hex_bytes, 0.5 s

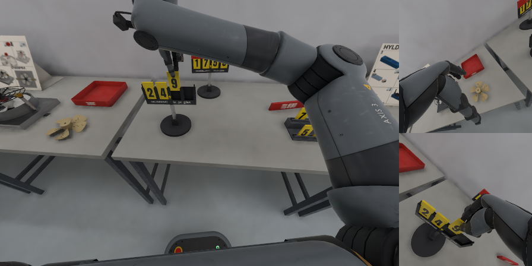R -93 198 465, 3 100 3, -3 -3 100, 0, tips 17 38 124, 24 55 125, 6 53 125, -14 42 56. L -553 87 298, 0 100 0, 8 0 -100, 96, tips 17 13 122, 29 -106 123, 6 -107 125, -18 -107 121. Base. Camera 459, 0 74 67, 100 0 0

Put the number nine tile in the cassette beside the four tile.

80B80A91E800800800FFF800800800800800800800800800800800800800800800800800800000800800800800800800800800800800800800800800800
